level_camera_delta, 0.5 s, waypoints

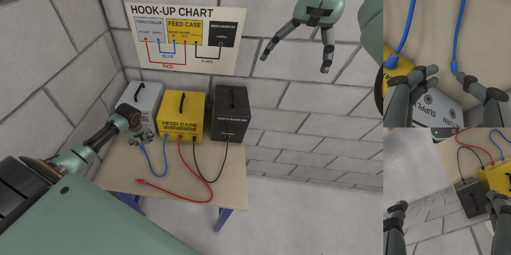R 268 231 425, 0 100 -1, -88 0 47, 126, tips 0 -75 146, 12 74 147, -12 74 147. L -237 695 493, 0 99 16, -87 8 -49, 28, tips 0 23 145, 12 -22 146, -12 -22 147. Base. Camera 1603, 0 76 64, 100 0 0

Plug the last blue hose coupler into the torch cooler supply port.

R502501501500500500500 L486535495500486499501t500500500i500501500m500499500 B500500500
